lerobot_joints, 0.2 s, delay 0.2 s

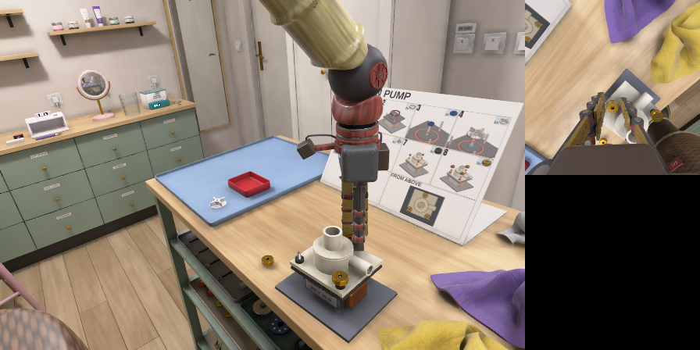R joints 7 20 31 85 0 43 39, 628 -76 103, 1 0 -100, -72 -69 -1, 32. Torso joints 255. Camera 209 -385 466, 54 73 -42, 77 -63 -11
{"j1.pos": 7.4, "j2.pos": 20.1, "j3.pos": 31.3, "j4.pos": 84.7, "j5.pos": 0.1, "j6.pos": 43.0, "j7.pos": 38.9, "grip.pos": 24, "t1.pos": 255.0}

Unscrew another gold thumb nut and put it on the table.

{"j1.pos": 6.6, "j2.pos": 20.4, "j3.pos": 31.3, "j4.pos": 84.3, "j5.pos": -0.1, "j6.pos": 43.2, "j7.pos": -3.8, "grip.pos": 14, "t1.pos": 255.0}
